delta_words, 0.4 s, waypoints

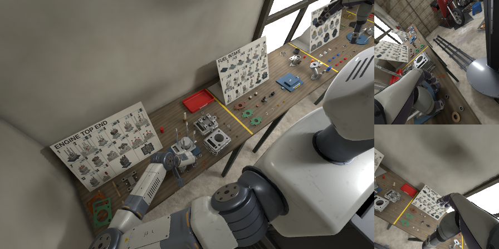R 466 328 558, 0 100 0, -58 0 82, 96, tips 15 -12 123, 21 106 124, 4 106 125, -13 107 122, -28 104 102. L -1 867 306, 0 100 -1, -84 0 -54, 30, tips 15 -24 124, 24 -69 125, 7 -70 125, -10 -40 66, -21 -39 60. Base. Camera 950, 0 84 54, 100 0 0

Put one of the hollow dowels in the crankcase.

R right 0 L right 1 down 70 away 7 cw 1 open 1t500500500i500501500m500501500r500500500l501500500 B500500500
